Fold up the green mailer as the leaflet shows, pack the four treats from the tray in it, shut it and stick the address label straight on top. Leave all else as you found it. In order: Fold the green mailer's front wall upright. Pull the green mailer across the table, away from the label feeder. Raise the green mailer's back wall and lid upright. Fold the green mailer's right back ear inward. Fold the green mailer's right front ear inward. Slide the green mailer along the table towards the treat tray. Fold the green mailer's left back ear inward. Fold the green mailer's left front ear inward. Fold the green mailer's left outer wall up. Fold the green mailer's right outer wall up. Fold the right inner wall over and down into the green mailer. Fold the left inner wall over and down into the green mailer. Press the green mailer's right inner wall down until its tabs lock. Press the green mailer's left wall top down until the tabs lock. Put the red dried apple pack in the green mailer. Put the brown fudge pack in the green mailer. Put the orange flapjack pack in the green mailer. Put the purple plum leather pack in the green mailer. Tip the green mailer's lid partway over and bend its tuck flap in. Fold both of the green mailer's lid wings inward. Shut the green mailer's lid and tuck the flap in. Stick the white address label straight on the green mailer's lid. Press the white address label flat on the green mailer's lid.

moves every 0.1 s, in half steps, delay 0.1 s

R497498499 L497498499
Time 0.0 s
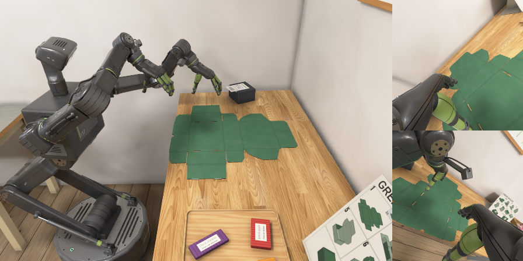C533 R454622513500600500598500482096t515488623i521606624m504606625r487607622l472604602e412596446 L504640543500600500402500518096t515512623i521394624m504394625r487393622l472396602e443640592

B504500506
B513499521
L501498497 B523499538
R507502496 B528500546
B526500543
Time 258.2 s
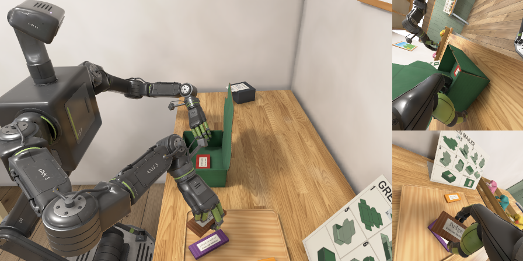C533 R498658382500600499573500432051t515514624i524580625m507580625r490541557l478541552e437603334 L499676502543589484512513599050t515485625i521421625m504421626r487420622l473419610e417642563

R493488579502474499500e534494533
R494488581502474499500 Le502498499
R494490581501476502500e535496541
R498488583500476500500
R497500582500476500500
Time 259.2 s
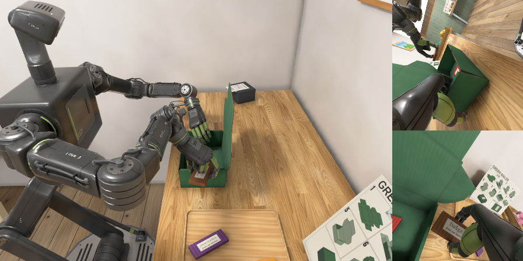C533 R496655426500600500596500471051t515514624i524580625m507580625r490542556l478542551e455601356 L499676502543589484512513599050t515485625i521421625m504421626r487420622l473419610e417642563

R499502578501476502500
R499496578502476499500
R500498575502478499500
R502500578502482499500
R503504580502488499500
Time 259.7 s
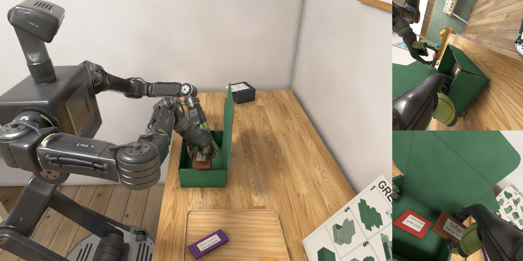C533 R496655447500600499600500492051t515514624i524580625m507580625r490542556l478542551e461602371 L499676502543589484512513599050t515485625i521421625m504421626r487420622l473419610e417641563

R506516580e514508578
R509528578
R506536563
R502546547
R497560528
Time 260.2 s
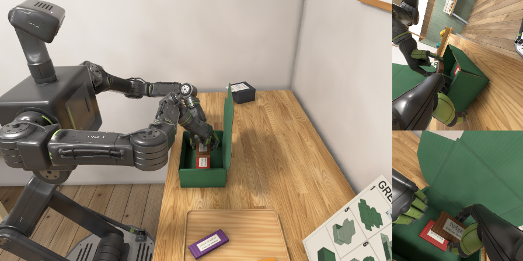C533 R498663468500600500600500496051t515514624i524580625m507580625r490542556l478542551e463606390 L499676502543589484512513599050t515485625i521421625m504421626r487420622l473419610e417641563

R494570513e495536525
R496560505
R497540502
R496524498
R498514497500500500500
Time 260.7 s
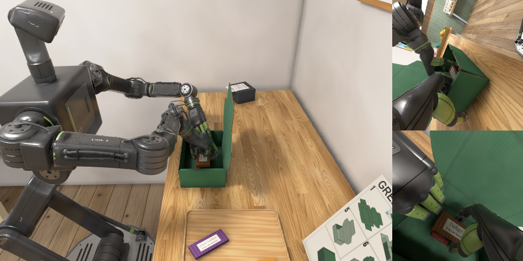C533 R498678471500600500600500496051t515514624i524580625m507580625r490542556l478542551e462614396 L499676502543589484512513599050t515485625i521421625m504421626r487420622l473419610e417641563

R498508497
R499504498
hold
hold
hold
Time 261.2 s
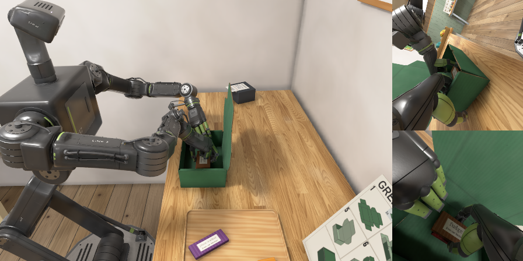C533 R498680471500600500600500496051t515514624i524580625m507580625r490542556l478542551e462616397 L499676502543589484512513599050t515485625i521421625m504421626r487420622l473419610e417641563

hold
hold
R497496495
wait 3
Rt500505500i500498500m500497500
Rt499500500i500499500m500499500
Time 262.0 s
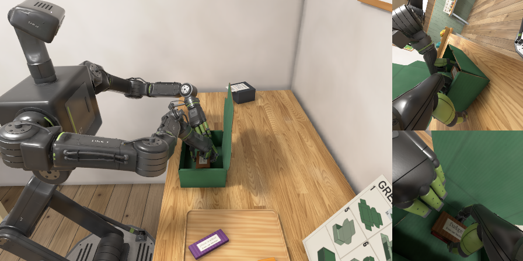C533 R498680471500600500600500496051t515514624i524580625m507580625r490542556l478542551e462616396 L499676502543589484512513599050t515485625i521421625m504421626r487420622l473419610e417641563

Rt500498500i500502500m500502500
Rt500496500i500505500m500504500
Rt500494500i500507500m500507500r500499502l500499501
Ri500504500m500505500r500497503l501497503
Rt500497500r500499506l501498505
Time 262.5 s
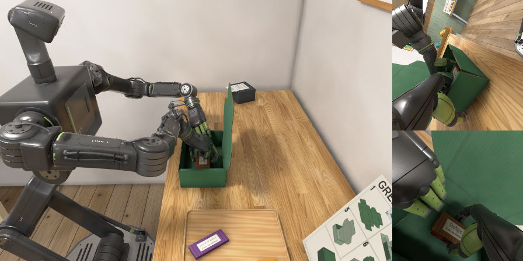C533 R498680471500600500600500496062t515509625i524586626m507585625r490541557l478541551e462616396 L499676502543589484512513599050t515485625i521421625m504421626r487420622l473419610e417641563

hold
Rr500500503l500500502
Rr500500502l500500502
Rr500500502
Rr500500502l500500502
Rr500500502l500500502
R499486498r500500502
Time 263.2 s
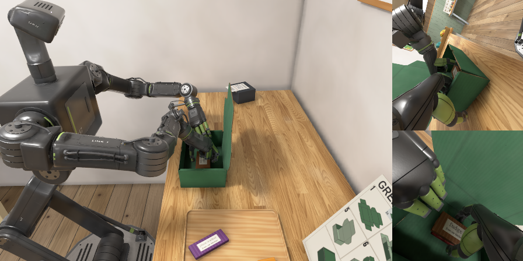C533 R498680471500600500600500496065t515507625i524586626m507587625r490540564l479539558e462616396 L499676502543589484512513599050t515485625i521421625m504421626r487420622l473419610e417641563

R498466497l500500502
R498440494r500500501
R498420489e507454488
R494416477
R493430461
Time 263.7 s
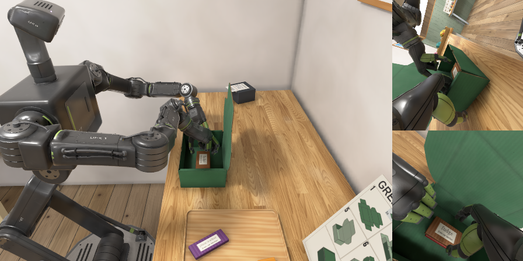C533 R498666469500600500600500496065t515507625i524586626m507587625r490540566l478539560e463610394 L499676502543589484512513599050t515485625i521421625m504421626r487420622l473419610e417641563

R490454439
R491466419
R493478406e487482412
R493488404500498500500
R494496405498496501500
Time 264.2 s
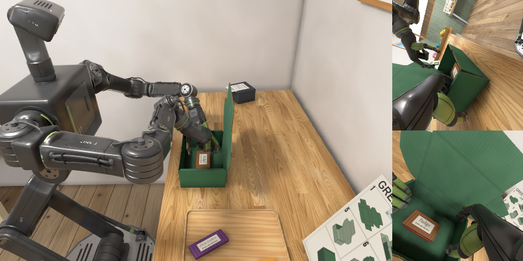C533 R496656450500600500600500496065t515507625i524586626m507587625r490540566l478539560e462603376 L499676502543589483512513598050t515485625i521421625m504421626r487420622l473419610e416641563

R495498407498494501500
R495500407500494500500e460494411
R495500407500494500500 Le503504501
R496502408500494500500e451496420
R496506411500494500500
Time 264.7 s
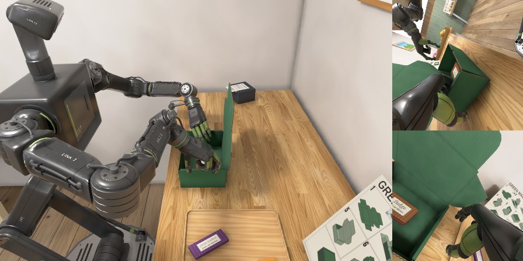C533 R496657425500600500600500501065t515507625i524586626m507587625r490540566l478539560e452602352 L499677502543589484512513599050t515485625i521421625m504421626r487420622l473419610e416640563

R504496413500494500500
R509506412
R519508413500496500500
R525510416500496500500
R532512416500496500500i500501500
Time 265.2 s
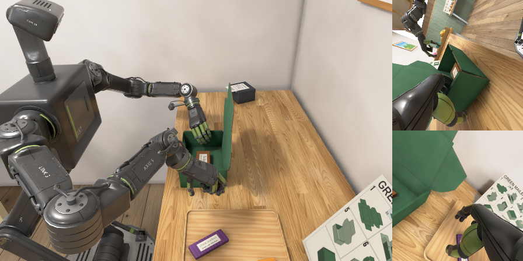C533 R499658402500600500600500506065t515507625i524586626m507587625r490540566l478539560e438602334 L499676502543589484512513599050t515485625i521421625m504421626r487420622l473419610e416641563

R537514415500494500500e464496471
R542514416
R545514419502496499500
R547514423501496497500t500499500
R550518423499496498500
